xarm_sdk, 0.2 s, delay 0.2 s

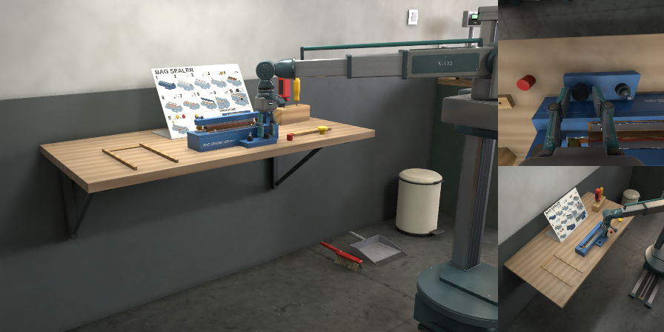R 634 -527 863, 0 0 -100, 100 0 0, 39. Base. Camera 1687 867 1227, -55 -79 -27, -82 58 -1
arm.set_servo_cartesian([634.5, -527.2, 862.9, 179.9, 0.1, 90.1])
arm.set_gripper_position(347)
base.move(0.0, 0.0, 0.0)

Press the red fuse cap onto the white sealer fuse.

arm.set_servo_cartesian([607.1, -523.9, 886.5, 180.0, 0.1, 90.2])
arm.set_gripper_position(312)
base.move(0.1, 0.0, 0.0)
